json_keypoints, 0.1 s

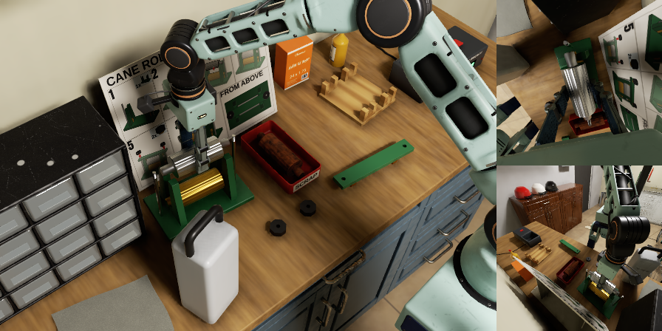R 610 171 986, 0 0 -100, 98 -18 0, 48. Base. Camera -9 615 1876, 45 -44 -77, -68 -73 1
{"arm": {"points": [610.3, 170.6, 1105.7, 576.1, 177.0, 985.9, 643.4, 164.8, 985.6]}, "base": [0.0, 0.0, 0.000]}

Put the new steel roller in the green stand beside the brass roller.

{"arm": {"points": [609.4, 169.9, 1105.7, 580.2, 175.4, 985.8, 638.0, 164.9, 985.6]}}
